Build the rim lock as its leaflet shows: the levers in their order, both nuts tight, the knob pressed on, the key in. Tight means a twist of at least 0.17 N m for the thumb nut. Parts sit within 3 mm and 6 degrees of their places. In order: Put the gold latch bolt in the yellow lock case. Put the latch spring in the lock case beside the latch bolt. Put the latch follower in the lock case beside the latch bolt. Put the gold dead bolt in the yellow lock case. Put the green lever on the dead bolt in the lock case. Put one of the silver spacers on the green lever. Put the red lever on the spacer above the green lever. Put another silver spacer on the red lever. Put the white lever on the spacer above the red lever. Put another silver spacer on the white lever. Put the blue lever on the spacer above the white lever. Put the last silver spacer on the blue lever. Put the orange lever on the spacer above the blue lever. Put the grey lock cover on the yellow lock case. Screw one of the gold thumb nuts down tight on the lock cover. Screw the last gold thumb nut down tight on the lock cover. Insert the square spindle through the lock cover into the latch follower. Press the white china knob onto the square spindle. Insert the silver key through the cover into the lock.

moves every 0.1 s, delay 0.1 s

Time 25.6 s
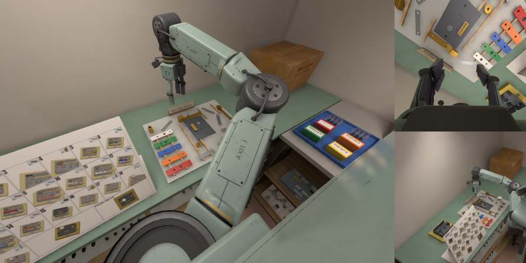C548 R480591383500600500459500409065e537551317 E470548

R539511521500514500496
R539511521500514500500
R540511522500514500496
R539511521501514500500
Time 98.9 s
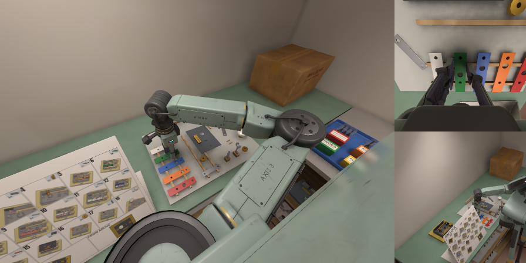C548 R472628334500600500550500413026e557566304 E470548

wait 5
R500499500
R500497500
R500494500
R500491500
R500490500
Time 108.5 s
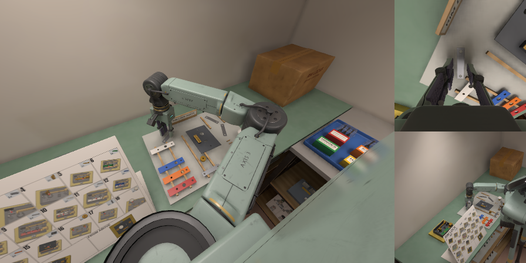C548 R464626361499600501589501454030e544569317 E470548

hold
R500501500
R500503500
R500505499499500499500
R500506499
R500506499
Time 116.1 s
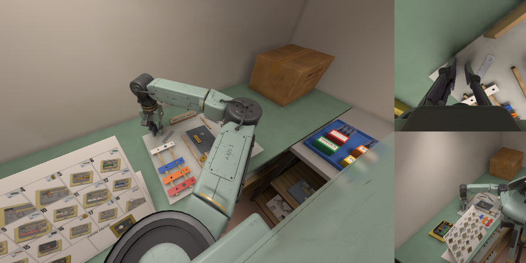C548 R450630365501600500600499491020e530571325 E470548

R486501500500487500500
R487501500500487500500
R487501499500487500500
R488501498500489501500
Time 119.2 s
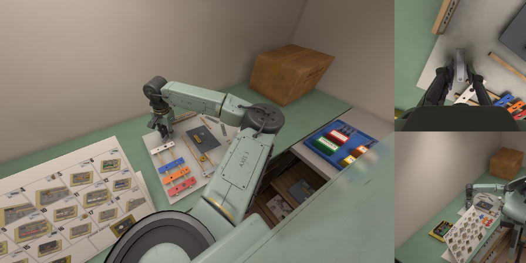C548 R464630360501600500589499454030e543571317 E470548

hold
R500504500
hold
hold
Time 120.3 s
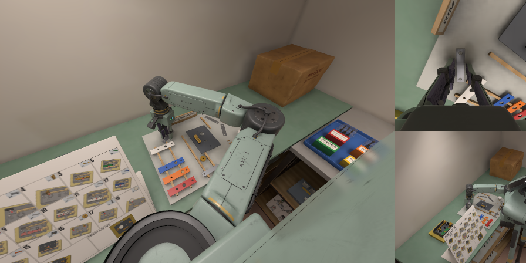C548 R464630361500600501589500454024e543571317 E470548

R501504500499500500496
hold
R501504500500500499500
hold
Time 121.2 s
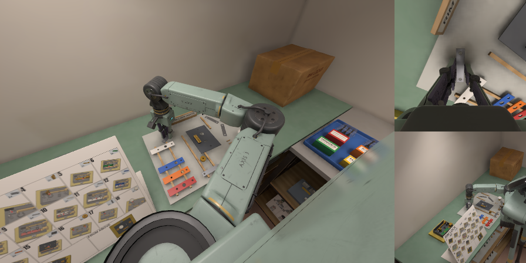C548 R464630361500600500589500453018e543571317 E470548

hold
hold
hold
hold
hold
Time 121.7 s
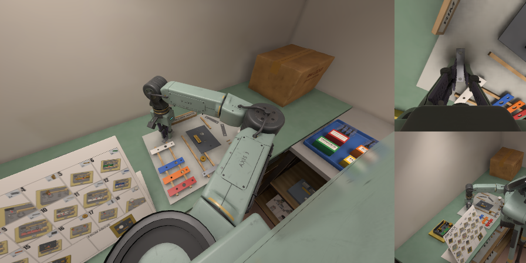C548 R464630361501600500589500454015e543571317 E470548

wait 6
R501505500500500500505
hold
hold
hold
hold
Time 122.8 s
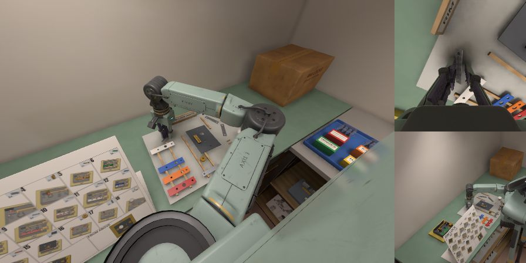C548 R464630361500600500589500454020e543571317 E470548

hold
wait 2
R500504500
R499504500
R498504501
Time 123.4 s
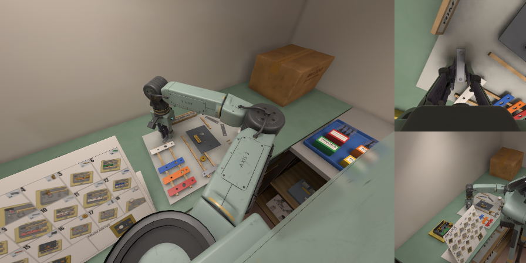C548 R464630361500600500589500454020e543571317 E470548

R497504501
R496504502
R495503503
R494504503500500500500
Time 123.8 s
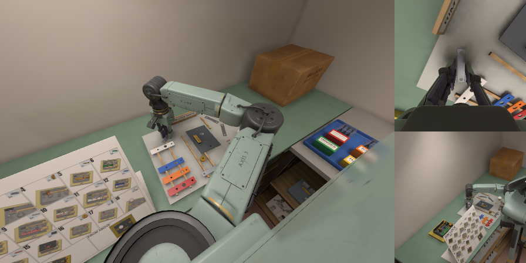C548 R463630361501600500589499454021e542571318 E470548

R494505503
R494505503
R494505503
hold
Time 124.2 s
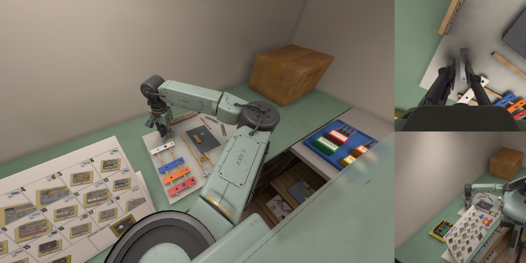C548 R461630362502600500589498454021e540571319 E470548

R496505502
hold
hold
hold
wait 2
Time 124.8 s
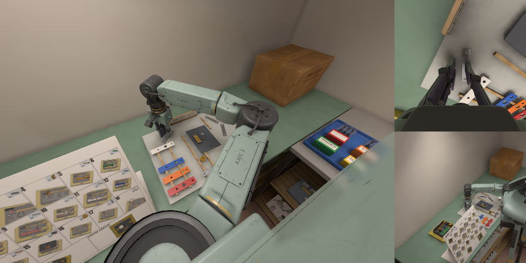C548 R461630362502600500589498454021e540571320 E470548

R498502501
R498499500500500501504
R500492499500499501500
R504485497500497501508
R512482490500493500500
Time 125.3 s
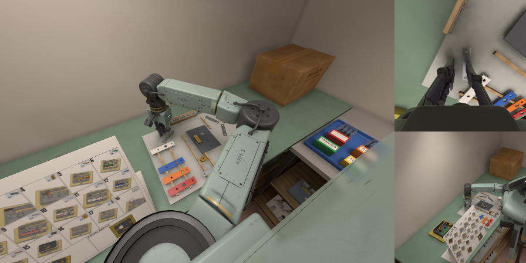C548 R462626361501600500589499455029e541569319 E470548

R520485484500489500509
R527487478500485500500
R533487474500482500515
R534487473500482500500
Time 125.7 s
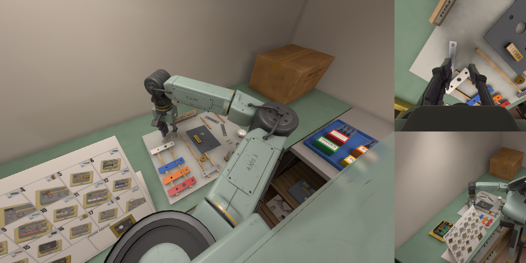C548 R472621353501600501597499474041e551567310 E470548

R534488473499482500515
R533490472499482500500
R534492472499481499516
R533496471499481500500
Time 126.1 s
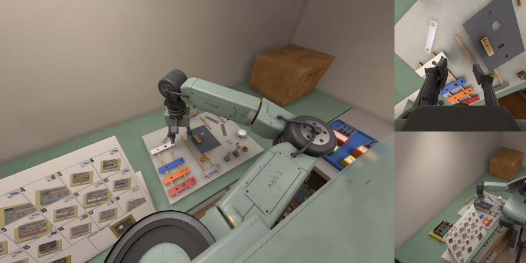C548 R486616342501600501600499500060e563567297 E470548

R532501471499482500516e525504462
R533505469499482500500
R533507469499482500514
R533508469499482500500
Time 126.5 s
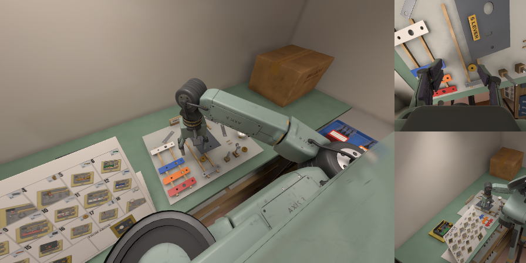C548 R499618329500600501597500526079e574572279 E470548

R532508470499483500514
R528509473500485500500e513507454
R524510477500487500504e509494456
R516513485499491500500
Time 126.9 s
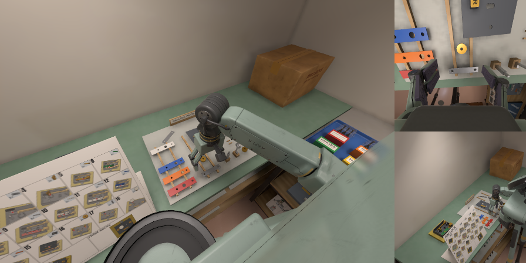C548 R511621318499600501588500547094e580574260 E470548

R509515492499495500500
R503514498
R501510499
hold
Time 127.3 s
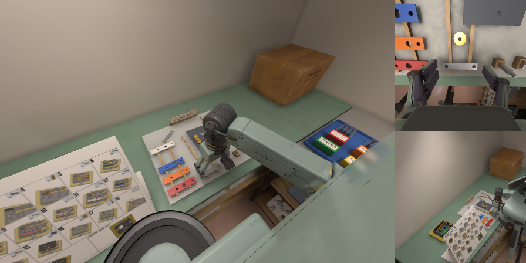C548 R513627316499600500586501551094e580576255 E470548

R500501500
hold
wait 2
R500502500
R500503500
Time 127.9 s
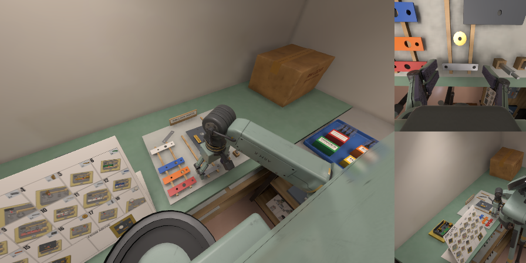C548 R513627316499600500586501551094e580577255 E470548

R500506500500500499500
R500507501
R500506500
R500504500
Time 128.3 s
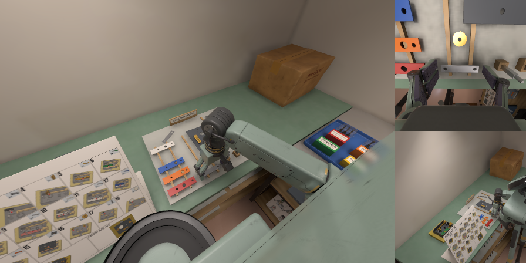C548 R513630316500600500586500550094e580577256 E470548

hold
R500501500
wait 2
R500500500500500500484
hold
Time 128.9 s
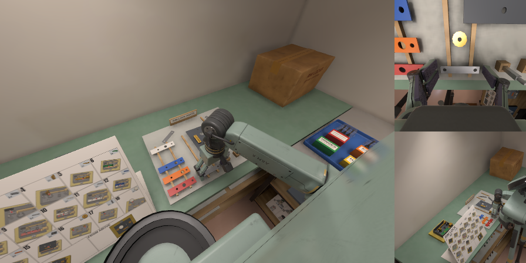C548 R513630316500600500586500551094e580578256 E470548

hold
hold
hold
hold
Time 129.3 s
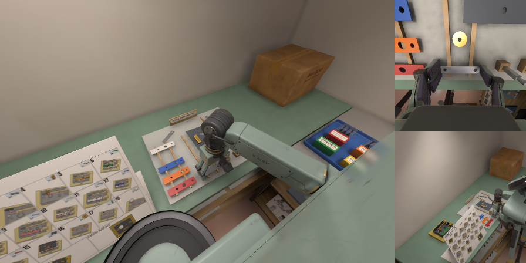C548 R513630316500600500586500551082e580578256 E470548

R500500500500500500495
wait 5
R500497500
R500493500
R498488502
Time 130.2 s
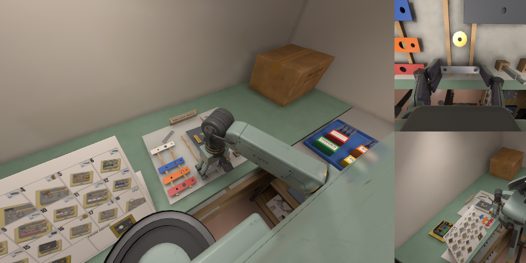C548 R513629316500600500586500551082e580577256 E470548

R493485505
R484484513
R475485520
R467488527
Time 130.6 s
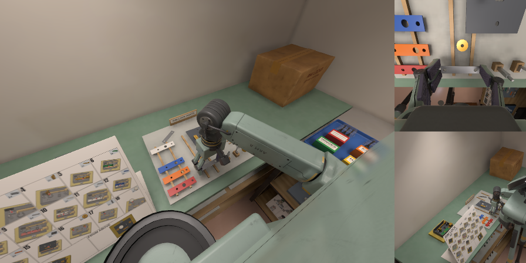C548 R507622320500600500586500550082e578572266 E470548

R463490530
R460490532
R459489532
R460489531
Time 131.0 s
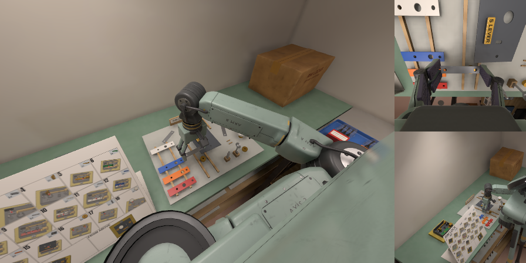C548 R491618333501600499586500550082e569567288 E470548

R460490530
R460492526
R457492523
R454494517
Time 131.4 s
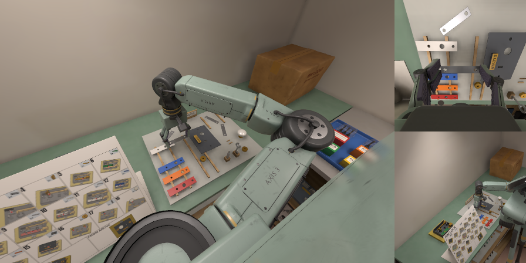C548 R474614344501600499586500551082e555563306 E470548

R451496511
R450498507
R449498504
R450498499
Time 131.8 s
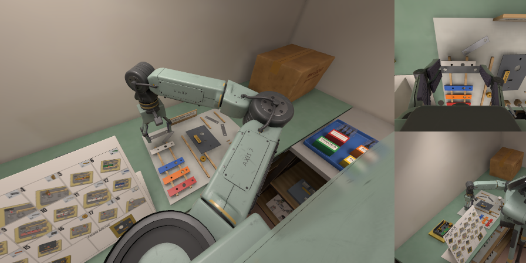C548 R453613348501600499586500550082e538560319 E470548

R451499494
R452500486e462492517
R453500480
R455499476501500501500
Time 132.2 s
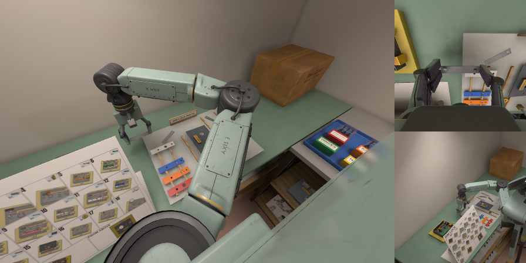C548 R433613343501600500586499550082e522558326 E470548

R456500475
R455500474
R456500474
R456500474
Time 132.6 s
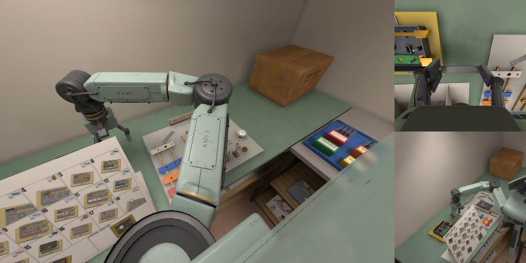C548 R415613332500600501586499550082e505556330 E470548

R456500475500500501500
R455501475
R457502475
R463504479
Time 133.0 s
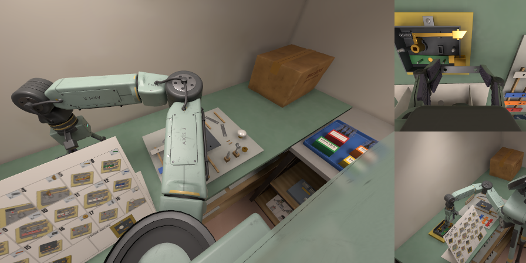C548 R397614322500600500586499550082e486556331 E470548

R469506482
R476510487
R483512491
R490509495
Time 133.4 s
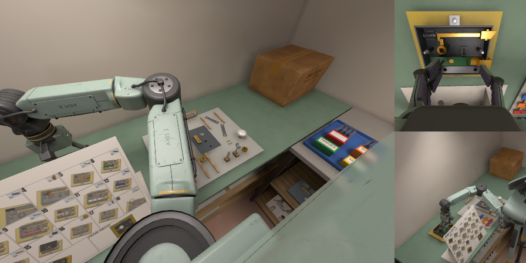C548 R386618316500600500586500550082e475557330 E470548

R494505497
R497503499
R499501500
hold
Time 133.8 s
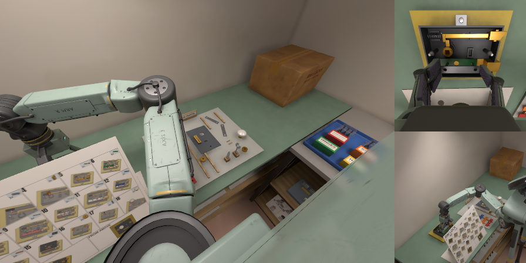C548 R384619315500600501586500550082e474558330 E470548

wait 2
R500501500
R500503500500499500500
R500505500
R500506500
